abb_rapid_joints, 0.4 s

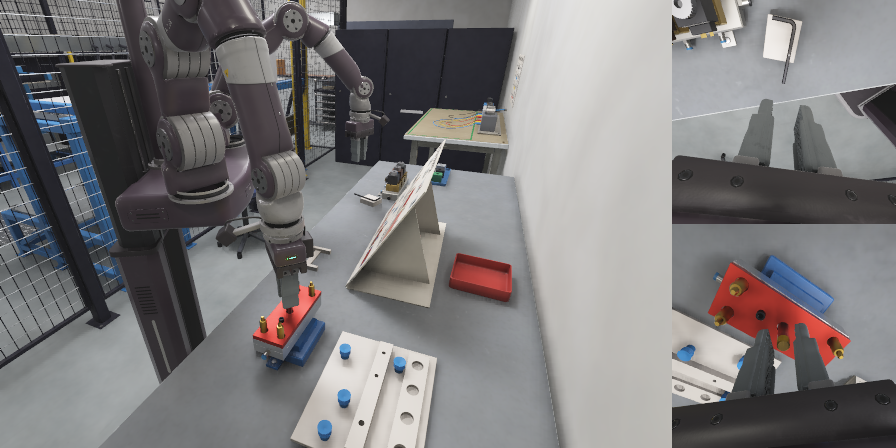R joints 52 2 46 111 0 20 -66, 231 -407 959, 0 0 -100, -23 97 0, 23. L joints 6 28 19 89 0 43 123, 486 233 1012, 0 0 -100, -78 -63 0, 24. Torso joints 764. Base. Camera 247 -892 1353, 13 88 -47, 99 -14 0
T_ROB_R: MoveAbsJ [52.1,2.3,46.1,111.1,0.4,20.2,-65.8], vmax, fine, tool0;
T_ROB_R: g_MoveTo 22.8;
T_ROB_L: MoveAbsJ [5.9,28.1,19.3,89.2,-0.1,43.1,123.1], vmax, fine, tool0;
T_ROB_L: g_MoveTo 23.5;
Set_torso [763.6];
Set_base [0.0,0.0,0.0];

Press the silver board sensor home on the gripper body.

T_ROB_R: MoveAbsJ [52.0,3.7,47.0,110.4,0.4,18.7,-65.6], vmax, fine, tool0;
Set_base [0.0,0.1,0.0];
